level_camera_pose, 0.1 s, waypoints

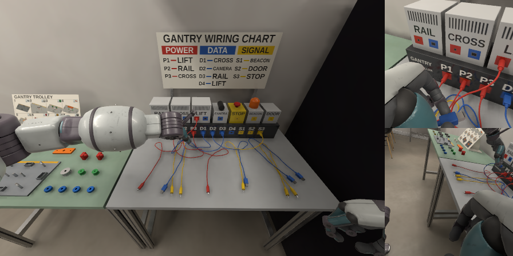R 409 459 100, -13 96 -23, -87 0 50, 12, tips 24 36 133, 26 81 136, 8 54 93. L -36 476 526, 44 87 21, 64 -14 -76, 3, tips 24 -41 133, 27 -73 136, 9 -56 78. Base. Head 0 37. Camera 605, 0 60 80, 100 0 0
R602615275487596477413500550012t500500500i500500500m500500500 L491619381544587521564486424003t500500500i500500500m500500500 B500500500 E500500

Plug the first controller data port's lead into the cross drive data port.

R602615275486597478414500550011t500499500i500498499 L489616396512589545597498478000t503482492i504518490m500501499 B500499500 E499500
